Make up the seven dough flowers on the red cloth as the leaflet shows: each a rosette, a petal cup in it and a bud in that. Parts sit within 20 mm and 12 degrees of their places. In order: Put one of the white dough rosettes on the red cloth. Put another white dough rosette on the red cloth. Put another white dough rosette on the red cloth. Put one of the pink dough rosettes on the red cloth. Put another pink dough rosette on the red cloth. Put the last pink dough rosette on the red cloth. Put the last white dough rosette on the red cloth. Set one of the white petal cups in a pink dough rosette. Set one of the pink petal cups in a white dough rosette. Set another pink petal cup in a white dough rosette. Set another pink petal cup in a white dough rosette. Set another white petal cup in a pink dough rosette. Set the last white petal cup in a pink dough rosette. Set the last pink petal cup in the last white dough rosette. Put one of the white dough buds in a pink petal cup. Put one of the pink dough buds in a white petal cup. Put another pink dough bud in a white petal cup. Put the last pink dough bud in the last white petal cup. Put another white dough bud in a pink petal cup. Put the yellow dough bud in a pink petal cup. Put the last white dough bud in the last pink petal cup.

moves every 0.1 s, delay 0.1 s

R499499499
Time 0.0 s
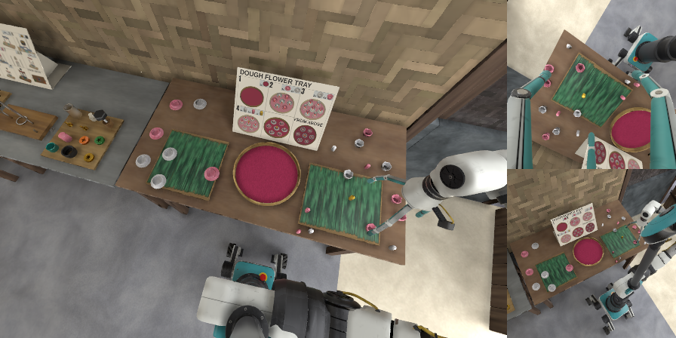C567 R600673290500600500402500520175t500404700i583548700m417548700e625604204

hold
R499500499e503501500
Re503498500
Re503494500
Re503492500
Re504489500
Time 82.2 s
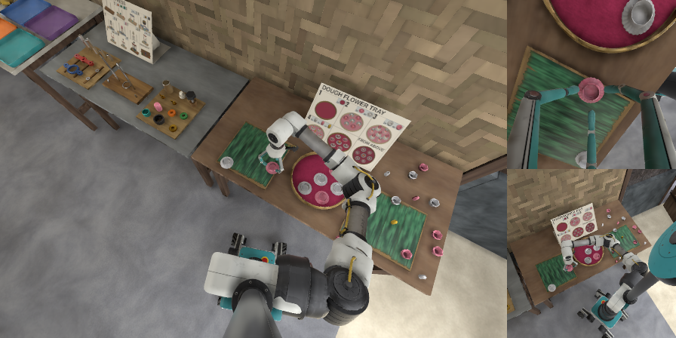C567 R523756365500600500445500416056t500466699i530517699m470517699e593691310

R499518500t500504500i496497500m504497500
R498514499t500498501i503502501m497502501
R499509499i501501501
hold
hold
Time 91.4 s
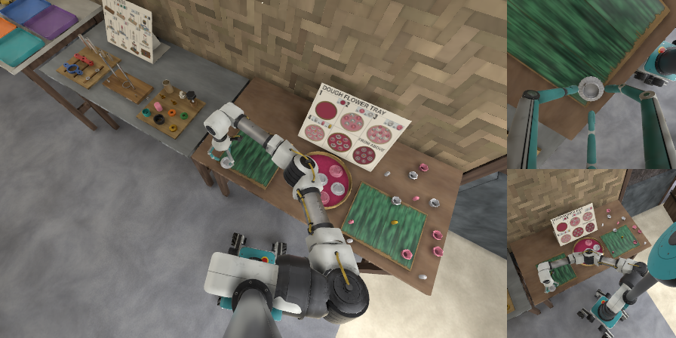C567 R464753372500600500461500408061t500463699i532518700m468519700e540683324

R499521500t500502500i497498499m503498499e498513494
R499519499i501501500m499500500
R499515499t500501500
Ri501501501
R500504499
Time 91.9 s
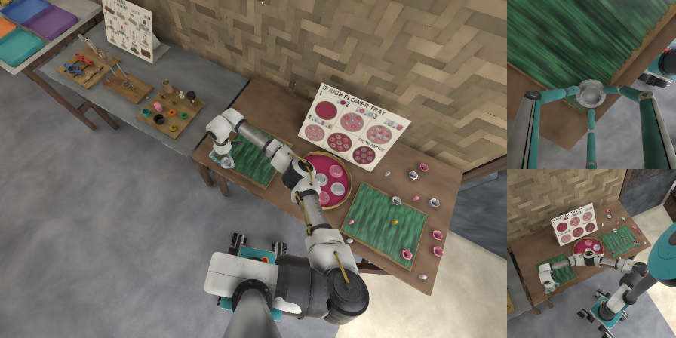C567 R464762372500600499461499408053t500466699i528516699m472516699e539688322

hold
hold
hold
Rt500503500i497498500m502499501
Rt500505500i495497500m504498501
Rt500505500m504498500
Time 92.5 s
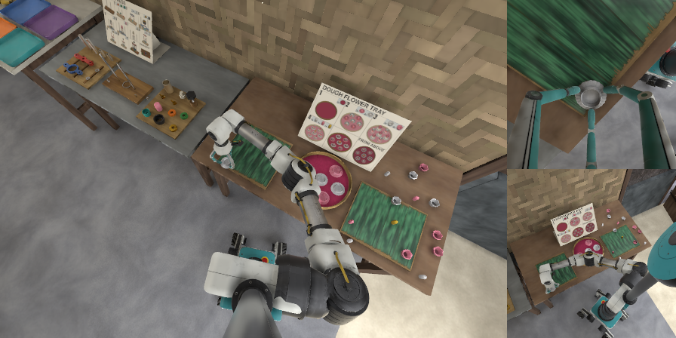C567 R464763372500600500461500408051t500468700i528516700m472516700e539688322

Rt500505500i495497500m505497500
Rt500505500i495497500m505497500
Rt500505500i495497500
R499497499t500501500i499499500m502499500
R499489499t500505499i494496498m507496498
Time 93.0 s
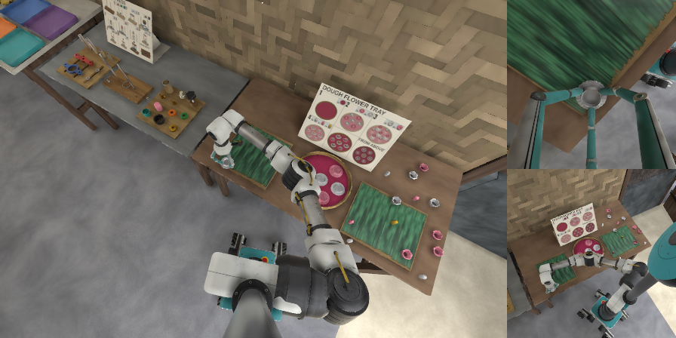C567 R464763372500600500461500408040t500474700i522513700m477514700e539688322

R499479499t500509497i488493496m513493496
R499470499t500512496i485492495m516491494
R500468499m515491495
R500476499m514490495
hold
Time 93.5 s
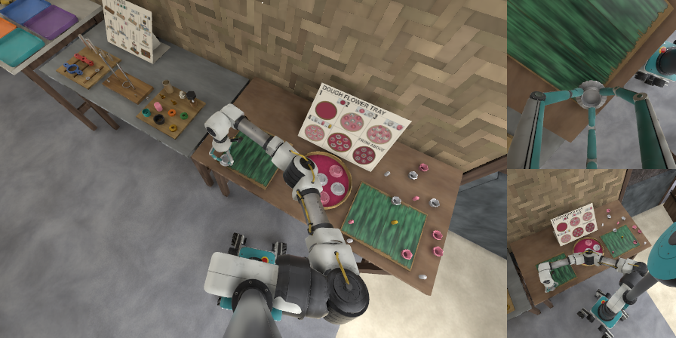C567 R464754372500600500461500408037t500475699i521512699m478514700e540685323

hold
R499498500
hold
hold
R509493499501502500500
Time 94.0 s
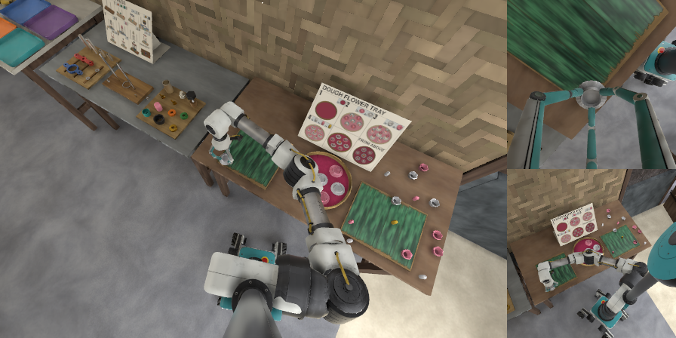C567 R464752372500600500461500408037t500475699i521512699m478513700e540683324

R521488499501503500500
R538488499500504500500
R550492499500503500500
R558496499499503500500
R562498498499503500500
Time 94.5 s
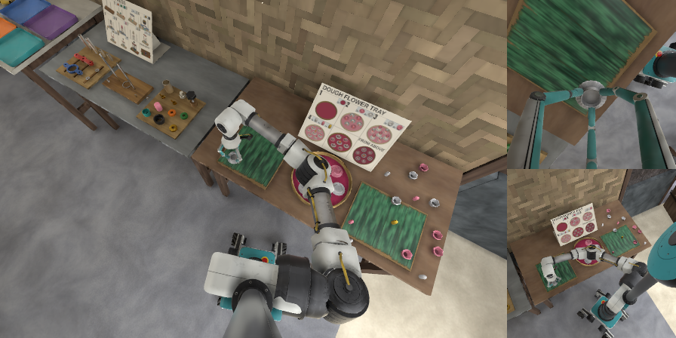C567 R478748372500600501457501410037t500475699i521512699m478513700e551683324

R563499498499504500500
R563499499500504499500e553506487
R563499499500504499500
R563498499500503499500
R563499499499503500500
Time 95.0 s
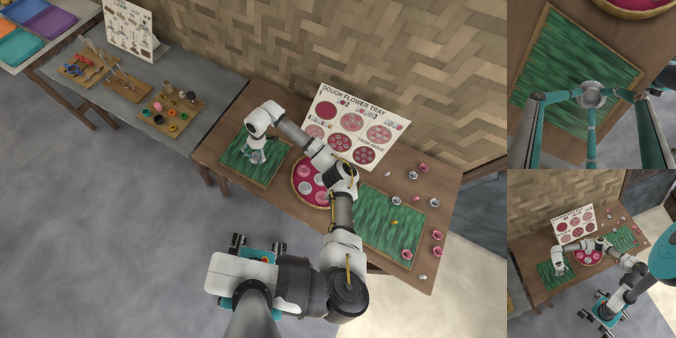C567 R505748372500600501452501412037t500475699i521512699m478513700e574686320

R563499499499504500500
R563499499500504500500
R563498499500504499500m514489495
R563499499500503499500
R563499500499503499500
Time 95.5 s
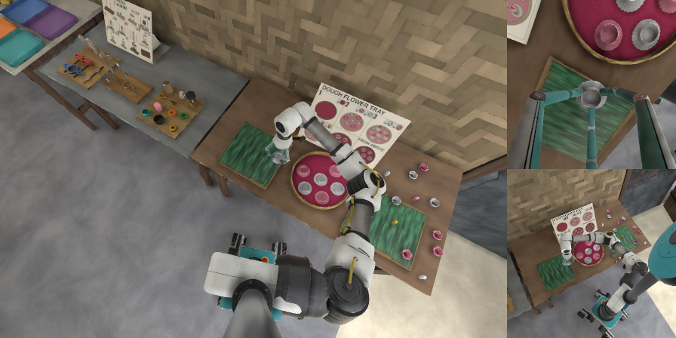C567 R532748372500600501448500415037t500475699i521512699m478513700e595686311

R563499500500504499500
R563498500500504500500
R562498499500504500500
R563499499500504500500
R562502499500504499500
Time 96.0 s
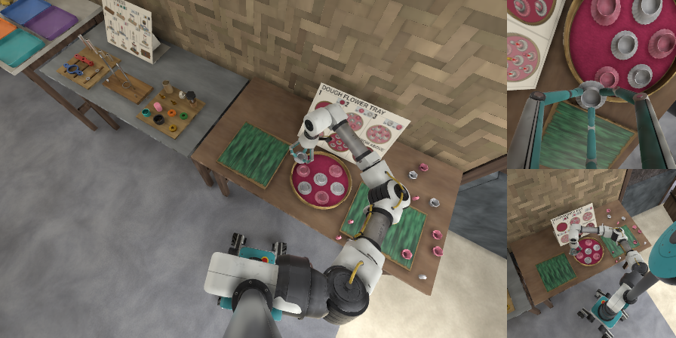C567 R559748372500600500443500418037t500475699i521512699m477513700e610683301

R560506499500503499500
R549514499500503499500
R536521499500503500500
R520526499
R509525500
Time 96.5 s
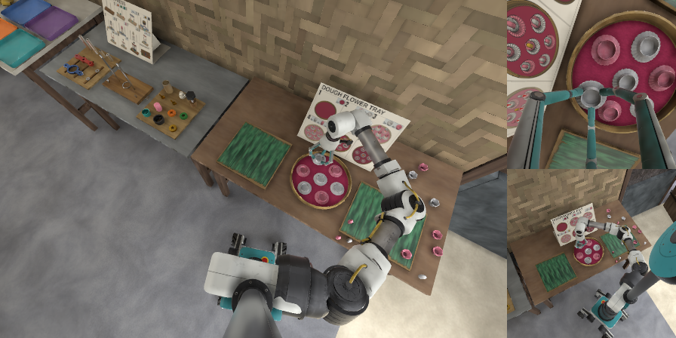C567 R581754372500600500439500421037t500475699i520512699m477513700e618683292

R501522499501501499500
R499518499
R498513499
R499509500
R499505500
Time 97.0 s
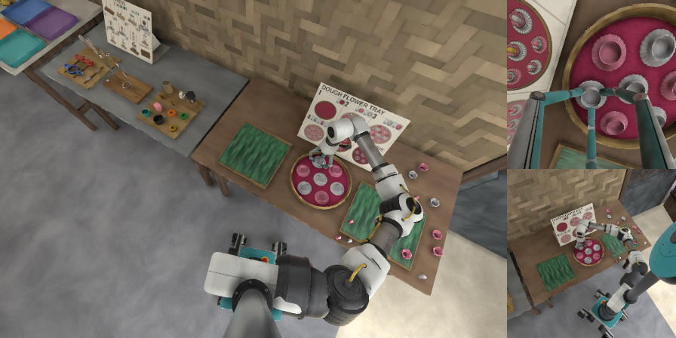C567 R582763373500600501438501421037t500475699i520512699m477513700e618686290

hold
hold
hold
R499498499t500508499i490494497m511492497
Rt500503499i497498499m504497499
Rt500499500i501500500m499500500
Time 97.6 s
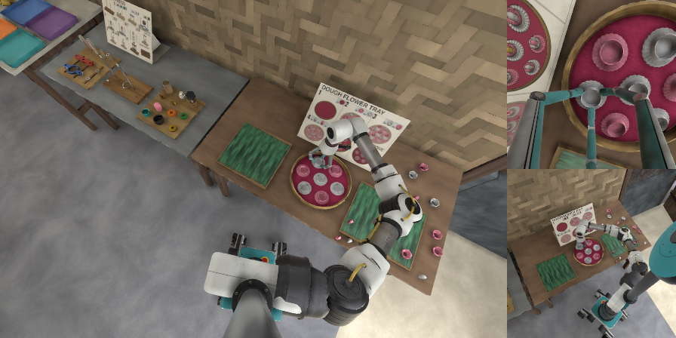C567 R583764373500600501438501421038t500474699i521512699m477513700e618687290

R498496499t500499500i501501500m499501500
R498490499t500498500i502501500m499501500
R499481498t500498500i502501500m498501500
R504470496t500495500i506504500m495503500
R510462492t500495500i507504500m495503500
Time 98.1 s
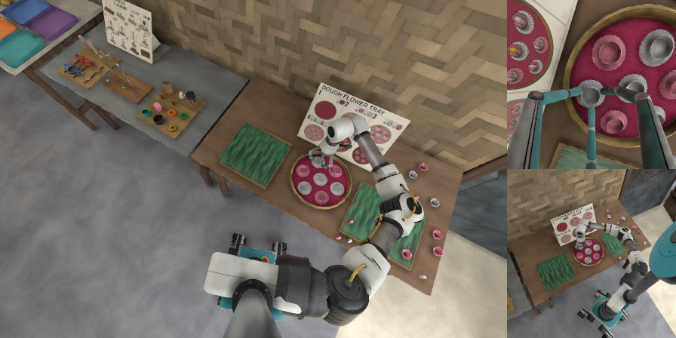C567 R583760372500600501438501421044t500471699i523514699m475514700e618686290

R524462484t500496500
R538467475t500498500
R549479467
R554488465
R556495464
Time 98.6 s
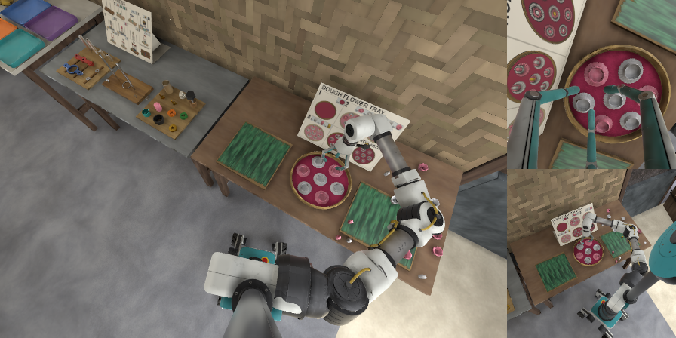C567 R597747364501600501438501421055t500466699i530517699m470517700e627679282

R556498464
R556499463
R556499463
R556498464
R556498464
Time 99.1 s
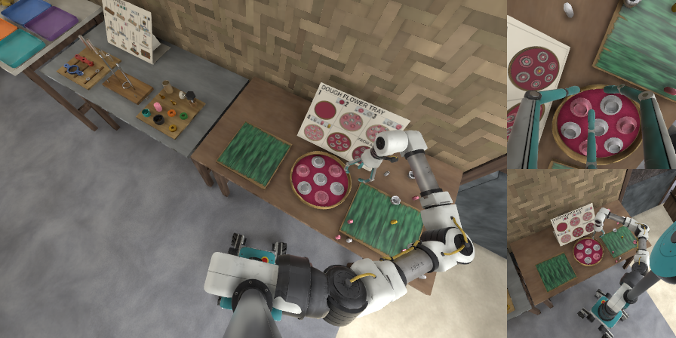C567 R621747349500600501438501421055t500466699i530517699m470517700e637675262

R556498464
R556498463
R556498463
R556499464500500500500
R554499465
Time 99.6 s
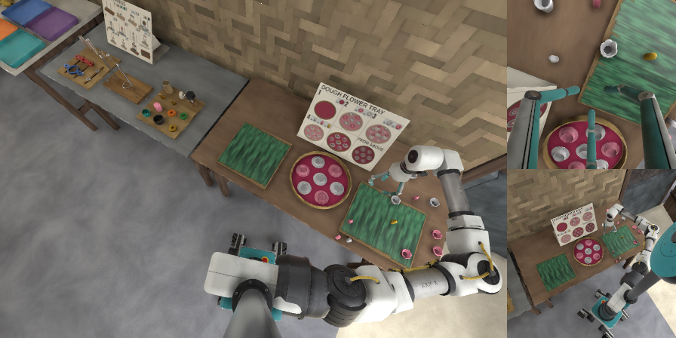C567 R645747334500600501438501421055t500466699i530517699m470517700e642669245

R551500467
R543502471
R533505478
R519509486
R508511494
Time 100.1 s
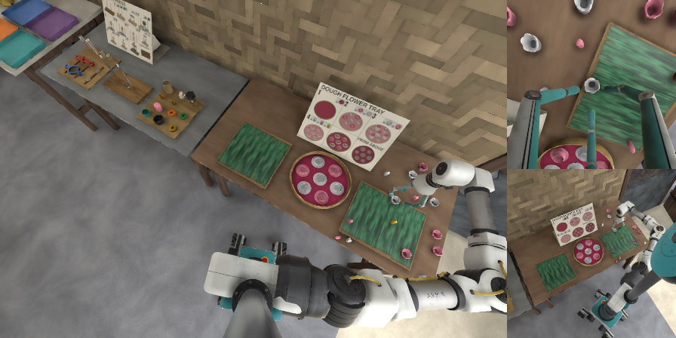C567 R665749322500600501438501421055t500466699i530517699m470517700e643664235

R501508498
R499504499
hold
hold
hold
R498506501499500500500t500501500i498499500m501499499
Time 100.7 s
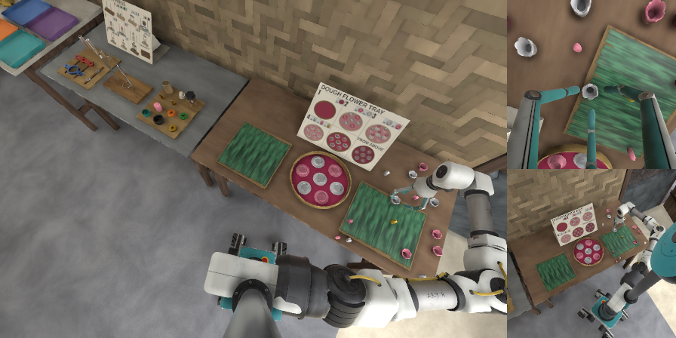C567 R666752321500600501438501421055t500466699i530517699m470517700e643665234

R499514502t500504499i495497499m506496498
R499521502t500501500i498499500m501499500
R499521500t500503499i496497499m505498499
R498518499t500499501i502501501m498502501
R498514499
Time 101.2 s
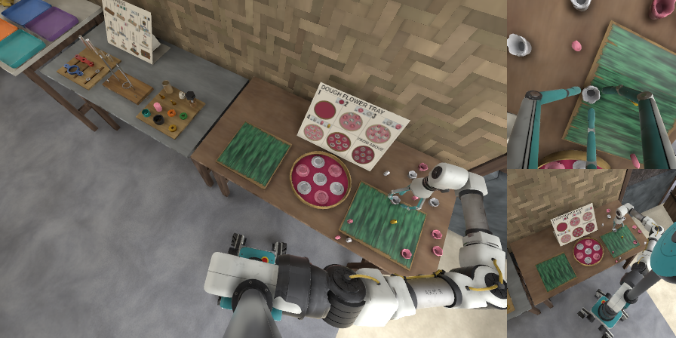C567 R666758321500600500438500421049t500468699i527516699m473515699e642667237

R499508499
hold
hold
hold
Rt500503500i497498500m502498500
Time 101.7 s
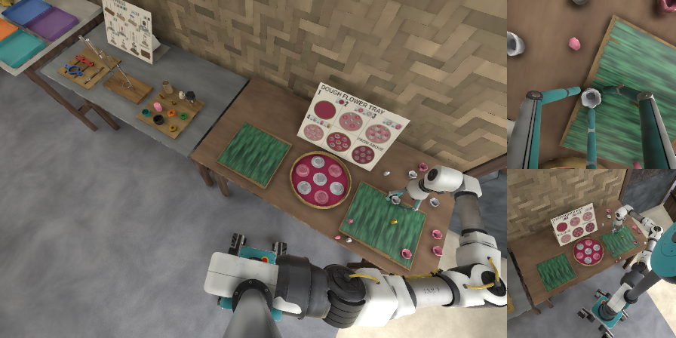C567 R666762321500600500438500421052t500468700i528516700m472516700e642668237

Rt500505500i495497500m504497500
Rt500505500
Rt500505500i495497500m504498500
Rt500505500i495497500m504498500
Rt500505500i495497500m504498500
Rt500501500i495497500m504498500
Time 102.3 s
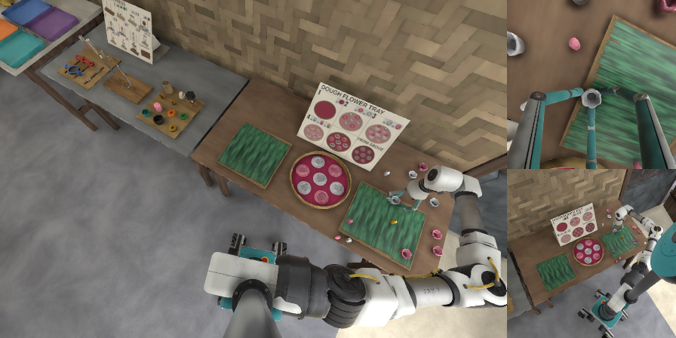C567 R666762321500600500438500421038t500475700i521512700m477513700e642668237

Rt500504499i495497498m505497499
Rt500508497i490494496m510494496
Rt500512496i485492494m515492495
R499497500
R498489500
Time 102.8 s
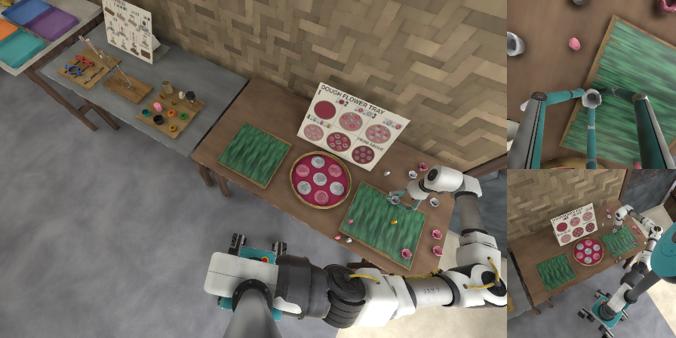C567 R666762321500600500438500421033t500477699i519511699m479512699e642668237

R498479500m514491495
R499469499
R499467499
R499475499
hold
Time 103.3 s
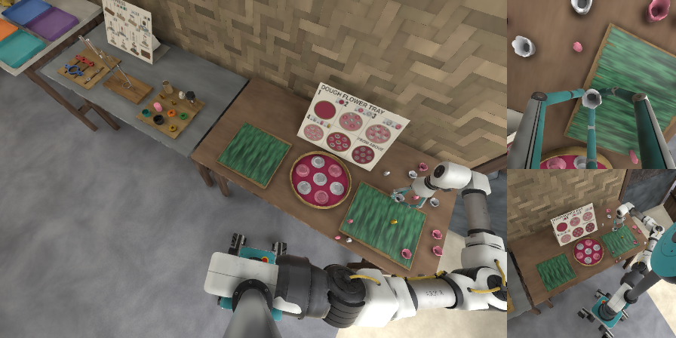C567 R666753321500600500438500421033t500478699i519511699m479512699e643666236

hold
hold
hold
R489492503
R479487507
R464486513
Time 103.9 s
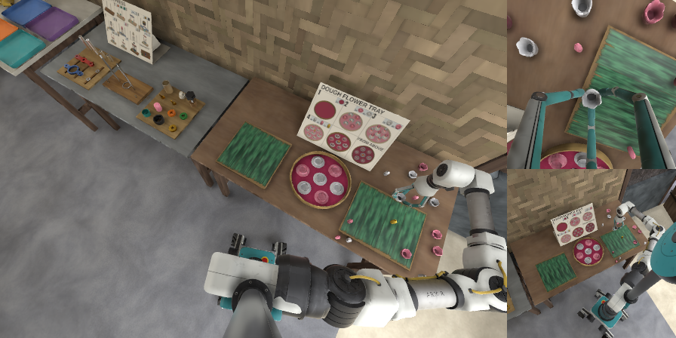C567 R666751322500600500438500421033t500478699i519511699m479512699e643665236

R452490518
R443494521t500509498i486494496
R438497523
R436498523
R435499524e496510526
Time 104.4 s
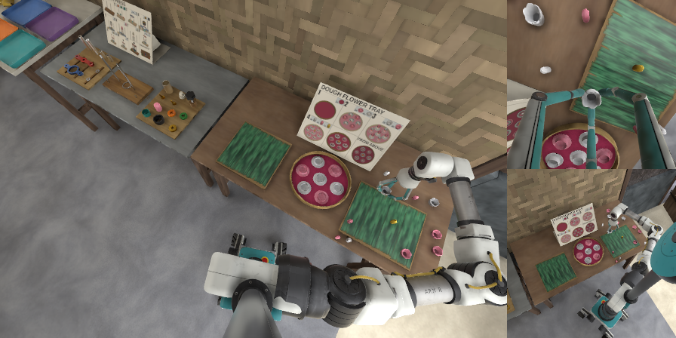C567 R646747329500600500438500421033t500477699i519511699m478512699e642667240

R435498524500500501500e494512530
R435498524e493512531
R435498523
R436499523
R436498523
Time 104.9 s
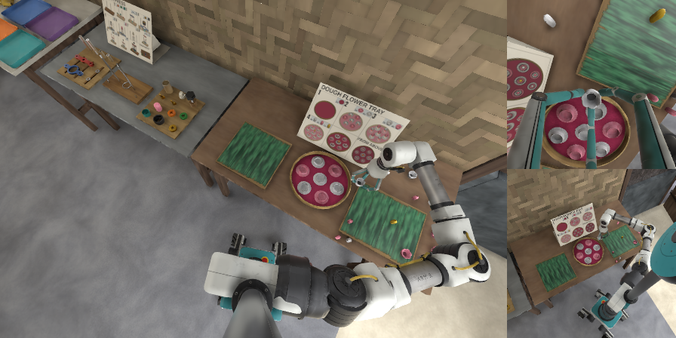C567 R619747340500600500438500421033t500477699i519511699m478512699e640672253

R436499524
R436499523
R436499524
R436498524
R436498523
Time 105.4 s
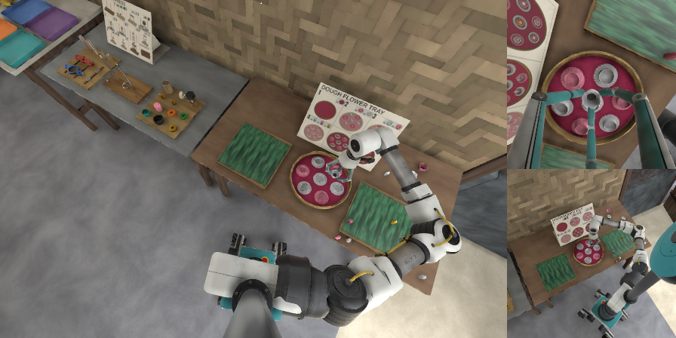C567 R592747350500600500438500421033t500477699i519511699m478512699e632679271

R438499522
R441500521i487493496m515492495
R450502518
R461505514501501500500
R476508508
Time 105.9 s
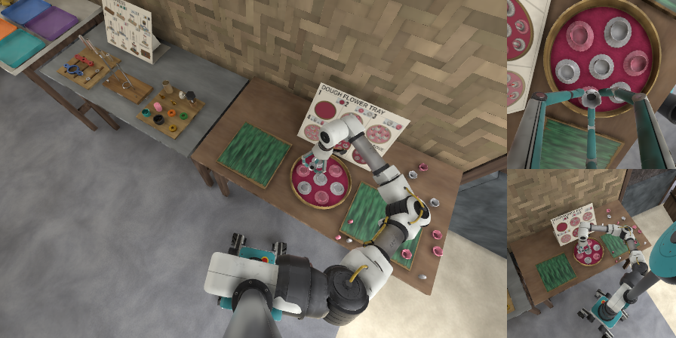C567 R567748359500600499438499421033t500477699i519511699m478512699e620684289

R489511503
R496509500
hold
hold
R499499499
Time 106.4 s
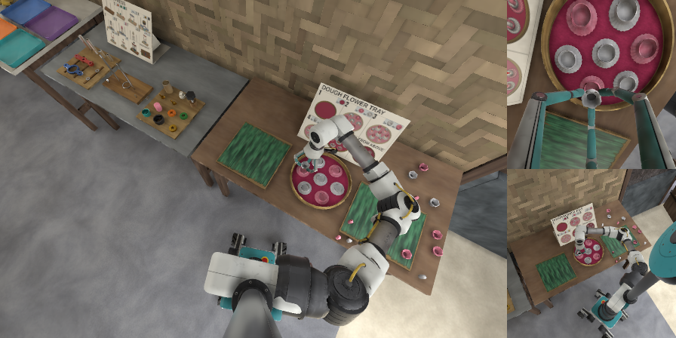C567 R561751362500600500437500422033t500477699i519511699m479512699e617686292

hold
hold
R500507498499500499500
R500515498
R500522498
R500522499
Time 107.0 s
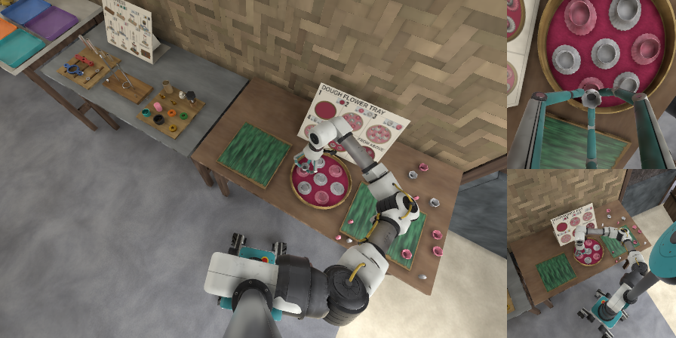C567 R562755361500600499438500422033t500477699i519511699m479512699e617687292

R499518499
R499513499
R499507499
hold
R499500499
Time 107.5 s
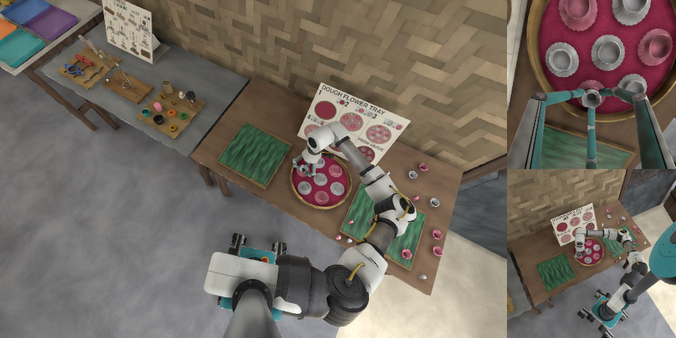C567 R562762361500600499438500422033t500477699i519511699m479512699e616690291

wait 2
Rt500504499i493497498m508496498
R499498499t500501500i500500501m500500501
Rt500499500i501500500m499500500
R499496499t500498500i501501500m499501500
R499490499t500498500i502501499m499501499
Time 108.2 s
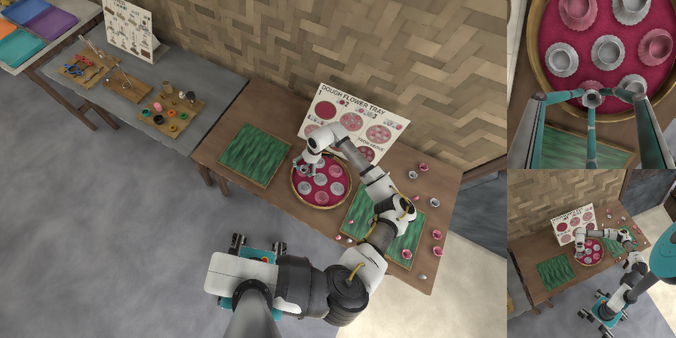C567 R562762361500600499438500422037t500476699i521512700m477513700e616690291

R500482499t500497500m498501500
R503471495t500492500i508505500m493504500
R510464489t500492500m494503500
R522466477i506504500
R533474466t500498500i503501500
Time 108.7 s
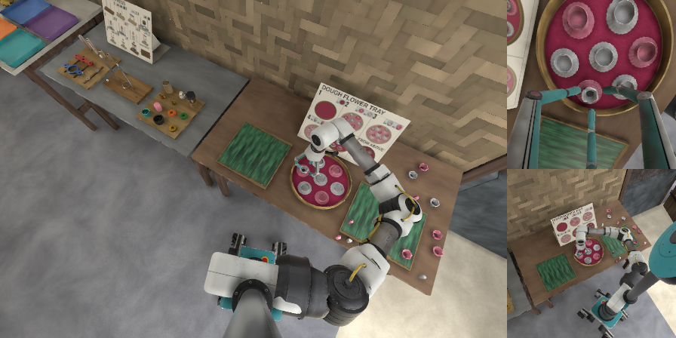C567 R564752359500600500437500422053t500467699i528516699m471517700e618687290

R541485457
R544492454
R545496453
R546498453
R545498454
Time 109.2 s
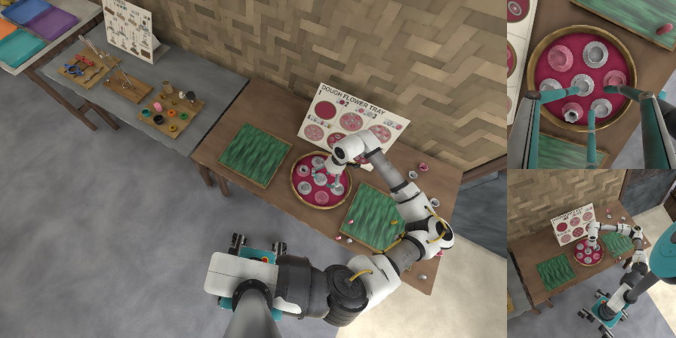C567 R582747341500600500438500422055t500466699i530517699m470517699e632681271

R545499454
R545499454
R546498454
R545498453
R545498453
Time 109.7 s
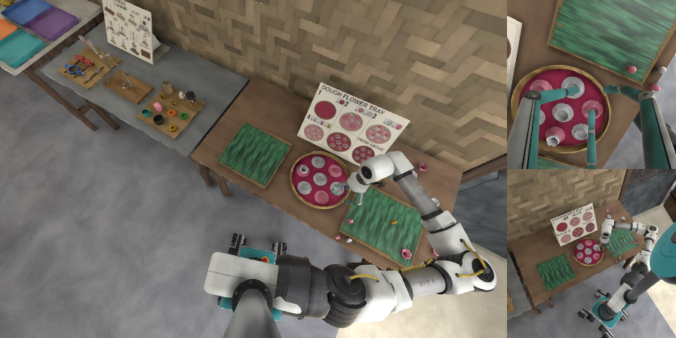C567 R602747322500600500438500422055t500466699i530517699m470517699e642671246

R545498453
R545498454
R545498454
R546498454
R546497454e489461453
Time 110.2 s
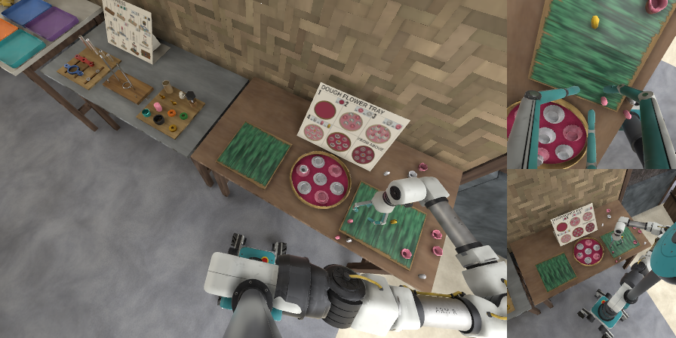C567 R622747302500600500438500422055t500466699i530517699m470517699e643655221

R546497453e486464456
R545498454e485467459
R545498453e484469464
R545498453e485475470
R545498453
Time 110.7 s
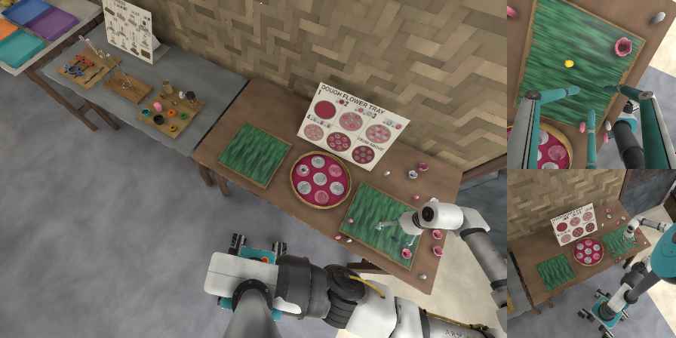C567 R642746283500600500438500422055t500466699i530517699m470517699e637639203

R544499455
R542499457
R536502463
R528505471
R516509482
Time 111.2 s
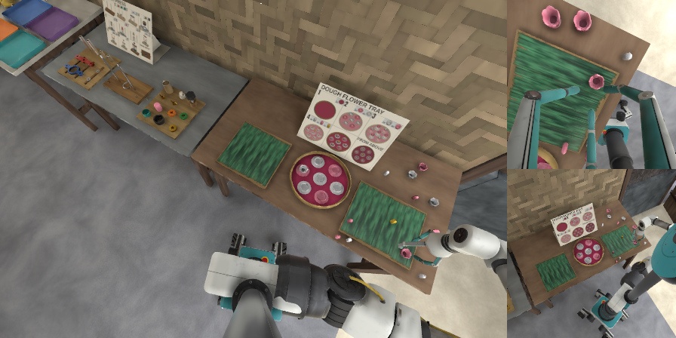C567 R660747265500600500438500422055t500466699i530517699m470517699e631631193

R507512492
hold
R499504500
hold
hold
